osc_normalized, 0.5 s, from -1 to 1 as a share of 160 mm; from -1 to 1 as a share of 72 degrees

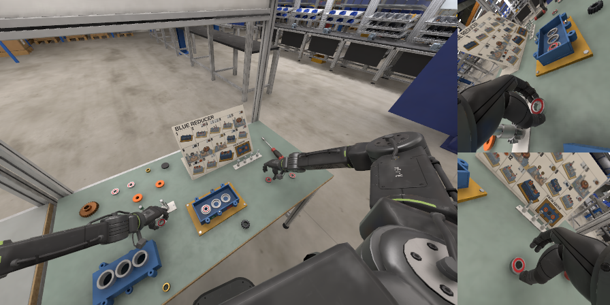R 505 -395 914, 0 0 -100, 98 22 0, 48, tips 12 9 105, 20 69 105, 6 69 105, -9 34 55, -18 32 50. L 448 153 909, 0 0 -100, -67 74 0, 29, tips 12 -19 104, 19 -60 105, 6 -60 105, -9 -35 47, -18 -35 43. Base. Head -20 45. Camera 130 -29 1563, 66 -24 -71, -34 -94 0

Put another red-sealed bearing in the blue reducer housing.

[0.000, 0.000, 0.000, 0.000, 0.000, 0.000, -0.18, 0.000, 0.000, 0.000, 0.000, 0.000, 0.000, 0.000, 0.000, 0.000, 0.000, 0.000, 0.000, 0.000, 0.000, 0.000, 0.016, -0.201, 0.098, 0.000, 0.000, 0.000, 0.65, 0.000, 0.000, 0.000, 0.000, 0.000, 0.000, 0.000, 0.000, 0.000, 0.000, 0.000, 0.000, 0.000, 0.000, 0.000, 0.000, 0.000, 0.000, 0.000, 0.000]
